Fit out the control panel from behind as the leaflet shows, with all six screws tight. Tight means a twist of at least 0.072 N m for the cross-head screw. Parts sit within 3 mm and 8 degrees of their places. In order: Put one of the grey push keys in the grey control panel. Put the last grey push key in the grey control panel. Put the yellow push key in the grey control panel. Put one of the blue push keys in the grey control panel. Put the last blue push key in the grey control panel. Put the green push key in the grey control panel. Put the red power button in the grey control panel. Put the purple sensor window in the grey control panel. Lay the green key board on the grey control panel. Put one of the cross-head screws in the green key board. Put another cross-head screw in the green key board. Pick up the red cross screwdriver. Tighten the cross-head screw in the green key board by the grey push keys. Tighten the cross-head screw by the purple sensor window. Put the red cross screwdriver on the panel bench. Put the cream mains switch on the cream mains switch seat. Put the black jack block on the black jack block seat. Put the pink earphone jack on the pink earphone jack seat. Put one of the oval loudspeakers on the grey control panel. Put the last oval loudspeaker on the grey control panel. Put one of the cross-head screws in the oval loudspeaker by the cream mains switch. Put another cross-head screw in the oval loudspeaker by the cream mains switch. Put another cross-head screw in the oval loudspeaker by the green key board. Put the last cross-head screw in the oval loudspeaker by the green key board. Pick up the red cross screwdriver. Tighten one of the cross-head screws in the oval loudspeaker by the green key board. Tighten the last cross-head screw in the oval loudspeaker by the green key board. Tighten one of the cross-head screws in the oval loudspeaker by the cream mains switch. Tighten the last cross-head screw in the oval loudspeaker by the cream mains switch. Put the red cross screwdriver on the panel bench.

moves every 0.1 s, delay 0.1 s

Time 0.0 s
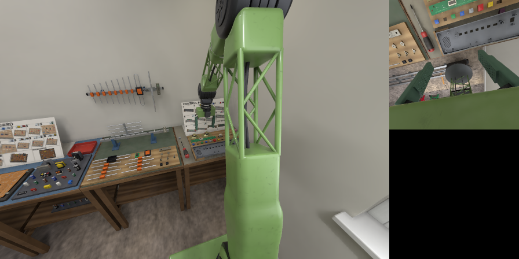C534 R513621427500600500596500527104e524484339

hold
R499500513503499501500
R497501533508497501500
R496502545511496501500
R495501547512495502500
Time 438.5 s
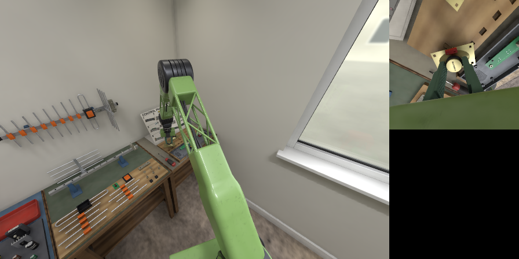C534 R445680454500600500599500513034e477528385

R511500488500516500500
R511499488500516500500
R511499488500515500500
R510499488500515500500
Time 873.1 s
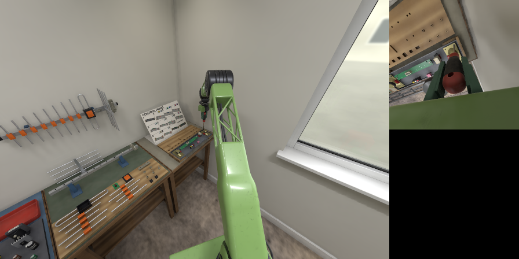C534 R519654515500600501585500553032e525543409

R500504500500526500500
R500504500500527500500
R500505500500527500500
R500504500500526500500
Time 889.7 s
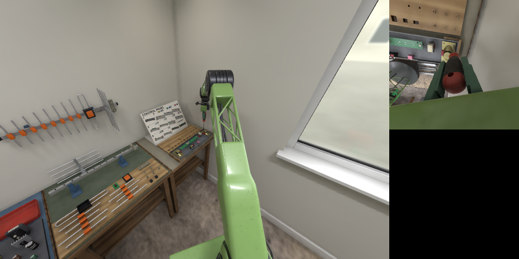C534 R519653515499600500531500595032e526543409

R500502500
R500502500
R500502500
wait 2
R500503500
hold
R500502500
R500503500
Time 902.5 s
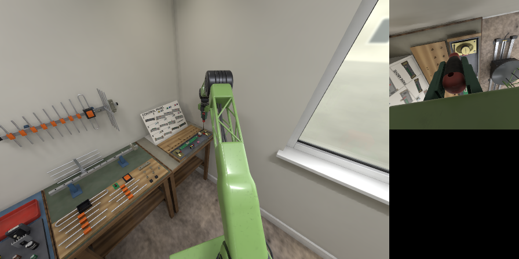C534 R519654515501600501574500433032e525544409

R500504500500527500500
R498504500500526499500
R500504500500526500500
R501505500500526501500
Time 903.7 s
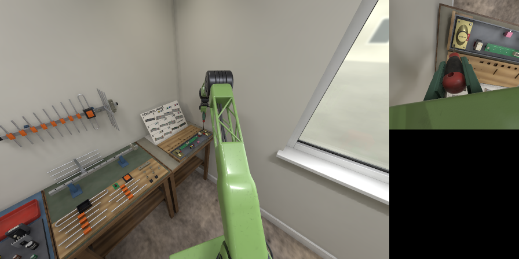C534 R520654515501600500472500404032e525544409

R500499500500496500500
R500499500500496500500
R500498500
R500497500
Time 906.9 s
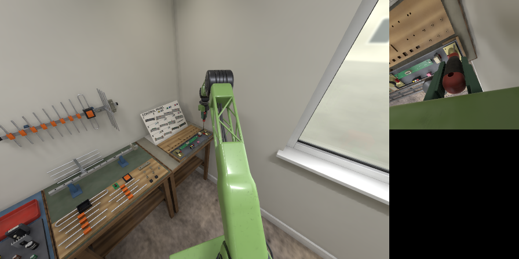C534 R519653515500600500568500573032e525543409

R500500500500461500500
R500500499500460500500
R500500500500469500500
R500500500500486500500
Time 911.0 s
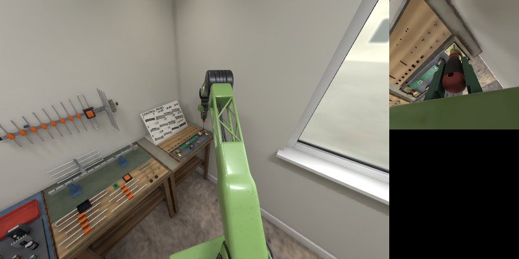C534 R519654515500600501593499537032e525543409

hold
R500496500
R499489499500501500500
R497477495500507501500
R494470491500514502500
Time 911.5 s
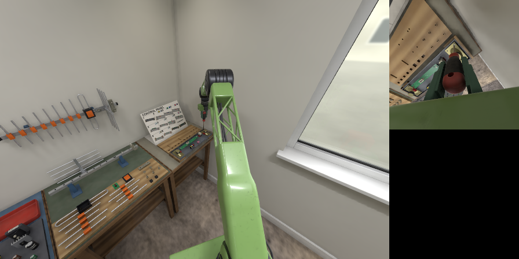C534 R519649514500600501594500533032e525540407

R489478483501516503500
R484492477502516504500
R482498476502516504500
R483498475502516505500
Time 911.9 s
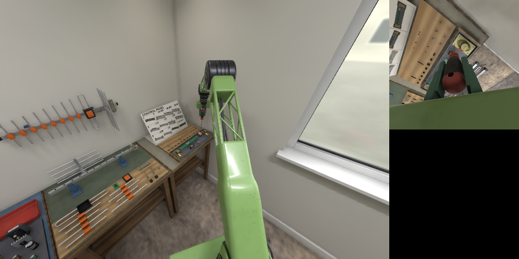C534 R512644505495600505600504508032e523530399

R484498475502516506500
R485498475502516506500
R485499480501513504500
R489499483501510504500
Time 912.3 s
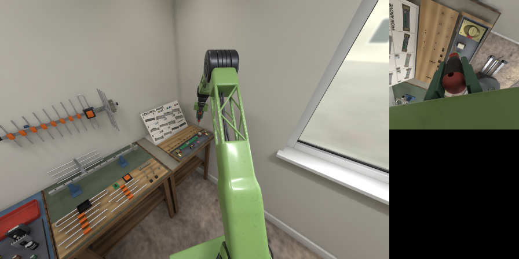C534 R505643495489599510598512486032e521520390

R491499485501510504500
R491499485501510504500
R485499482500512504500
R484499478500514506500
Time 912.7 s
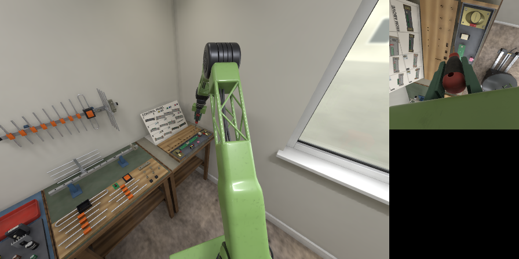C534 R501643489485598513594518472032e521516386

R484499475501515507500
R483499473501516507500
R482500474500516507500
R483499476499515507500
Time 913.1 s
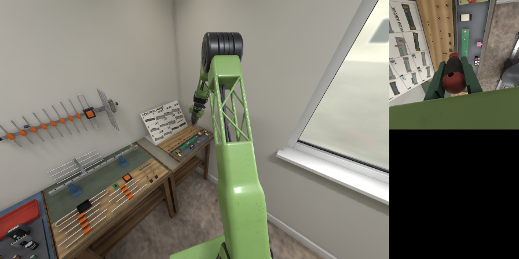C534 R492643476479596519581528448032e518508376

R483499476499515507500
R483499475499515508500
R483500474499515508500
R483500474499515508500
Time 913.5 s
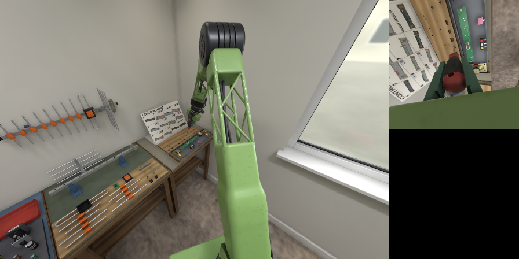C534 R485643465473593524563536431032e516502369

R482500474499515508500
R483500475498515509500
R483500475498515509500
R483500476498514509500
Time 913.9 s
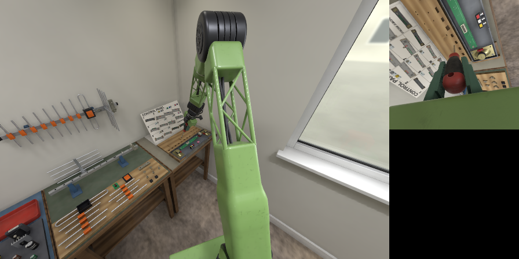C534 R478643455467590529542541419032e514499364

R482501476498514509500
R483501477497514509500
R484501477497513509500
R484501478497512509500
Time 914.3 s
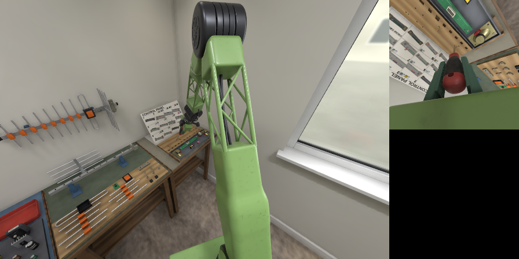C534 R469643444462586534515542410032e510495357

R484501479497512509500
R485502478498512510500
R487503482498510510500
R491506486500508510500
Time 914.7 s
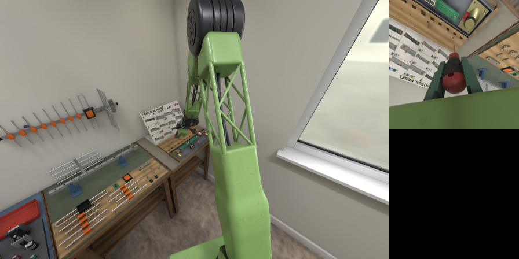C534 R463644435456581538493539408032e507493354

R494508490501507510500
R494510491502508512500
R494513490502508515500
R493515490502508516500
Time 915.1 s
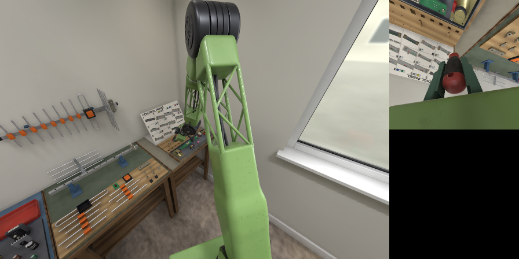C534 R460649430447571546475539411032e506497359

R492515490502508516500
R492515490501507516500
R491515490501507516500
R491515491501506516500
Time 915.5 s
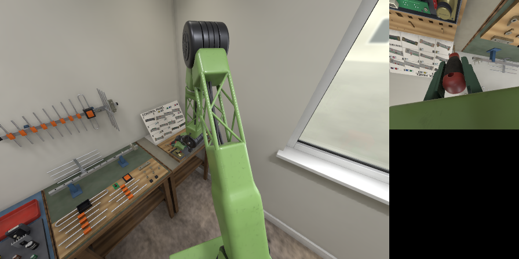C534 R456655426437556554456532416031e502506371

R489516490501506516500
R490517492500505517500
R488518491500505518500
R489518492500504518500
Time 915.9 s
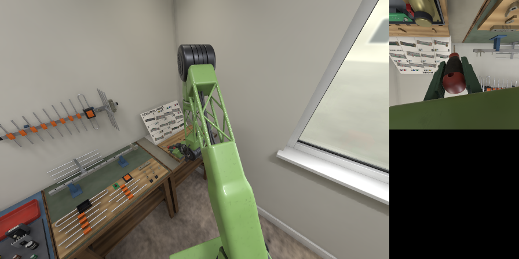C534 R451663422430538561442520421031e494523387

R487519492500503518500
R489520492501503516500
R491525495501502514500
R494528497502501512500
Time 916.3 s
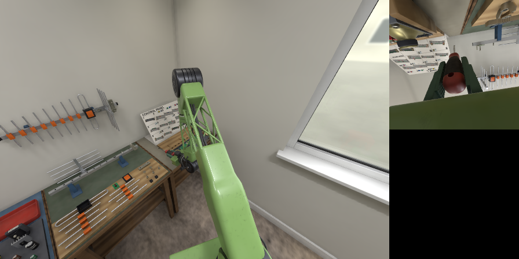C534 R447672419426521564435506424031e485546403

R497528500502500510500
R497525500502500507500
R499524501503500506500
R499521501502500505500
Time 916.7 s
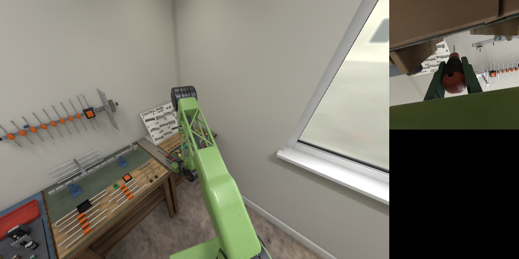C534 R446684419425510565435501424031e481568414

R500514501501500504500
R499507500501500502500
R498507499501501501500
R498505499501501501500
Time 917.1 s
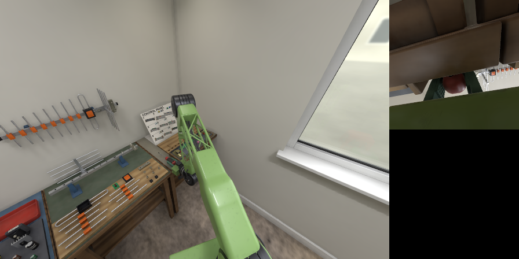C534 R446688419425506566434500425031e479577418

R500504500501500501500
hold
hold
hold
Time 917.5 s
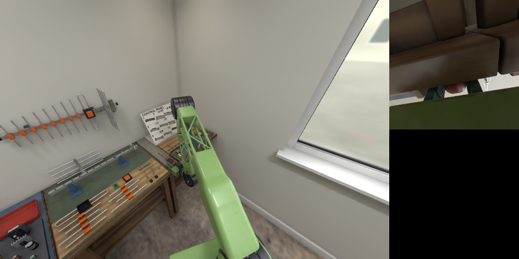C534 R446689419425505566434500425031e479579418

hold
R499501500
hold
R500502500
R500502500
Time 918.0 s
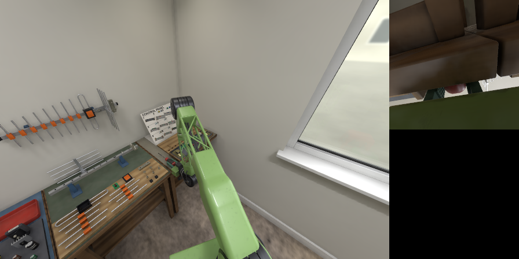C534 R446690419425505566434500425031e479580418

hold
R499501500
R500502500
R500502500
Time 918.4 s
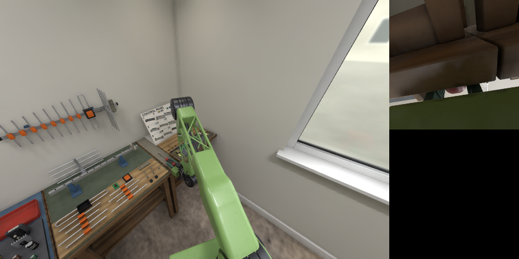C534 R445691419425505566434500425031e478581419

R500500500
hold
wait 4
R500500500500500500515
R500500501500500500511
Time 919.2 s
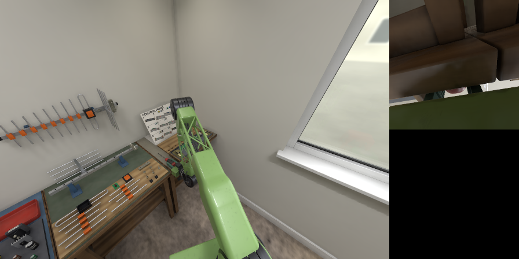C534 R445691419425505566434500425034e478581419

hold
hold
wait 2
R500494500
R500487500500500500504
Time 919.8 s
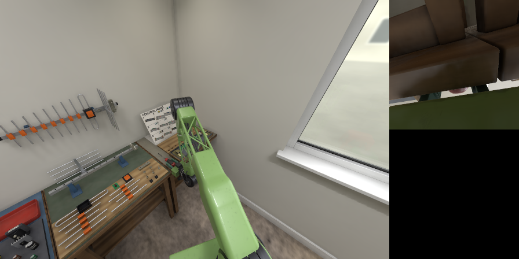C534 R445691419425505566434500425043e478581419

R501484499
R500486499499500499500
R501487499496500495500
R502487499492500491500
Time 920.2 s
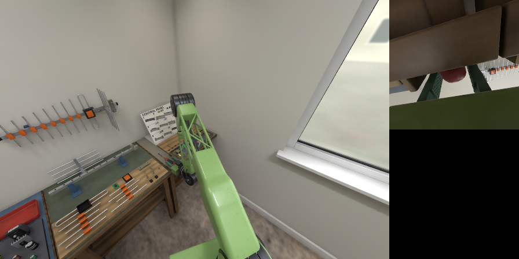C534 R445684419425507566434500425047e480569414

R503486499491500489500
R503486499491499489503
R504486499490500489500
R504486499490500488504
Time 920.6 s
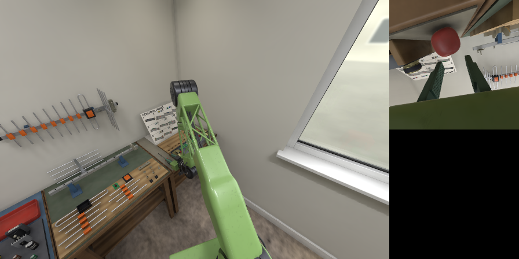C534 R447679419427524564434500424049e483552406

R504486500490500488500
R506487501490500488500
R507487501490500488500
R507488501490500488505
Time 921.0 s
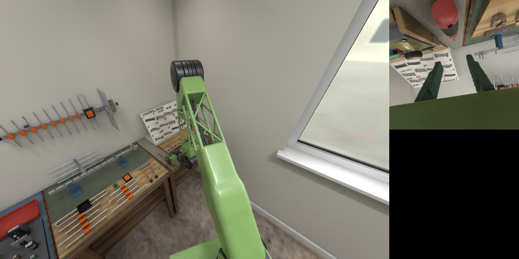C534 R449672419434548557434500425053e489524386

R507487501490500489500
R507487500490500489500
R508487500490500488500
R507487500491500488500
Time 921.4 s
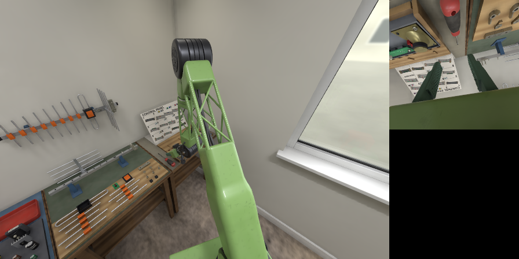C534 R452667419443566549434499425058e494508371

R504492500494500493500
R501498500498500498505
hold
R500499500
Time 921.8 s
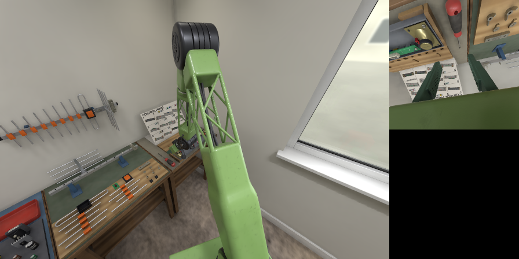C534 R454664419449574544434500425063e495504366

R500499500500500500497
hold
hold
hold
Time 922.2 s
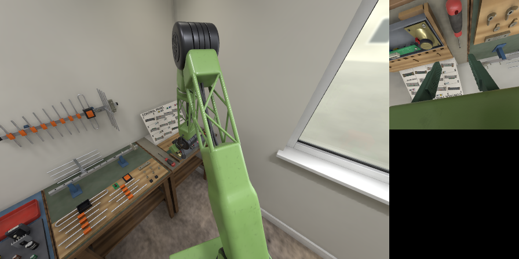C534 R454664419449574544434500425060e495504366

hold
hold
hold
hold
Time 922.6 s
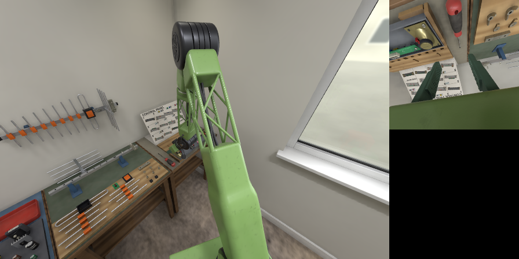C534 R454664419449574544434500425060e495504366

hold
hold
hold
hold
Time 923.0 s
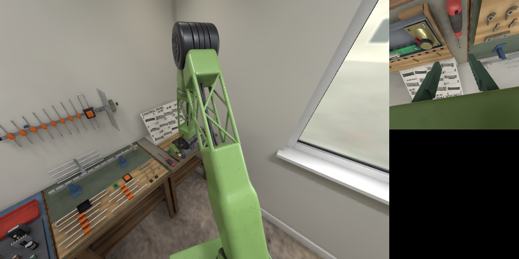C534 R454664419449574544434500425060e495504366

done
